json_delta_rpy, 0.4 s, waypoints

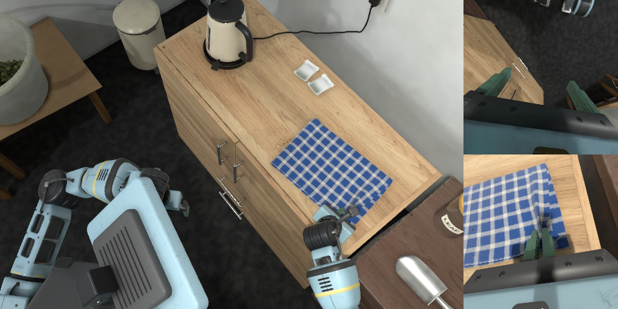R 500 -593 532, 55 -44 -71, -62 -79 0, 8. L 426 -69 607, 0 0 -100, 0 100 0, 110. Camera 121 -319 1767, 39 7 -92, 12 -99 -2

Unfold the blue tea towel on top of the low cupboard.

{"right": {"position": {"x": 0.0, "y": -0.3, "z": -2.9}, "rotation": {"roll": 0.2, "pitch": 0.4, "yaw": 0.0}, "grip": 0.05}, "left": {"position": {"x": 0.1, "y": -0.3, "z": -0.1}}}
